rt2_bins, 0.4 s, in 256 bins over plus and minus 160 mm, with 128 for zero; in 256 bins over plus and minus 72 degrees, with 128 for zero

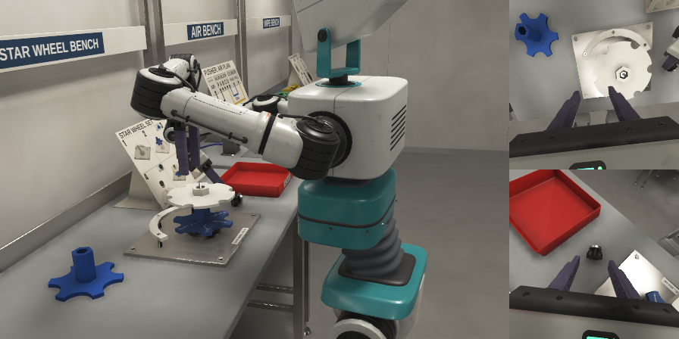R 536 -263 73, -39 -42 -82, -74 67 0, 66. L 455 40 247, -1 1 -100, 17 -99 -1, 66. Base. Camera -247 1072 629, 42 -85 -31, -90 -44 -3

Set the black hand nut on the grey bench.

0 124 124 120 128 128 128 124 128 128 128 128 128 128 124 128 128 128
